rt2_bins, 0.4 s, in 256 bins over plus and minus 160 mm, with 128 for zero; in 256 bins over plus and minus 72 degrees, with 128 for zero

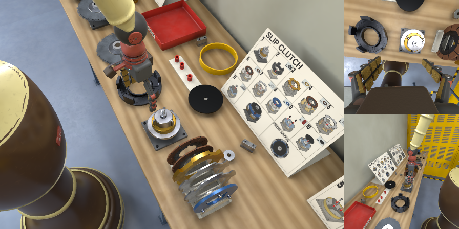R 462 107 191, 0 -1 -100, 50 -87 1, 120. Base. Camera 506 -465 962, 5 53 -84, 99 -10 0

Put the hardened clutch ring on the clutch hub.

0 126 179 112 128 128 136 29 128 128 128
